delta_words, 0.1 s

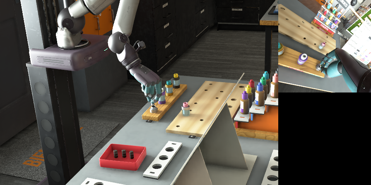R -6 666 1543, 0 100 3, 83 1 -56, 4, tips 15 37 124, 24 56 125, 6 54 124, -10 43 56, -22 41 51. Base. Camera 733, -3 38 92, 100 8 0

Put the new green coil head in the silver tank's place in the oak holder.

R right 1 close 4t500502499i500497499m500499500r500499503l501499503 B500500500
